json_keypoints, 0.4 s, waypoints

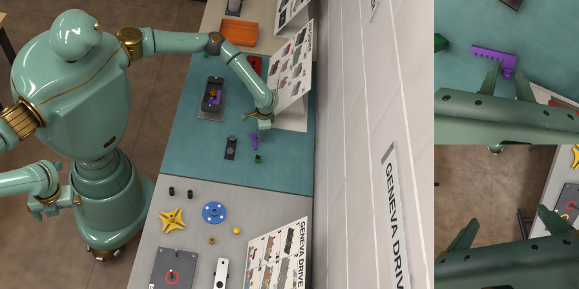R 370 -344 278, 0 0 -100, 65 76 0, 110. L 551 450 29, 0 0 -100, -70 72 0, 32. Base. Camera 1026 -502 1407, -34 47 -82, 78 63 4
{"right": {"points": [369.6, -343.5, 398.0, 327.1, -393.1, 278.1, 412.1, -294.7, 277.8]}, "left": {"points": [550.7, 449.6, 149.0, 532.9, 468.5, 29.0, 569.1, 431.2, 29.0]}, "base": [0.0, 0.0, 0.000]}

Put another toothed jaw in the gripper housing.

{"left": {"points": [550.4, 449.2, 146.3, 543.8, 456.7, 26.3, 557.8, 442.3, 26.3]}, "base": [0.0, -0.1, 0.000]}
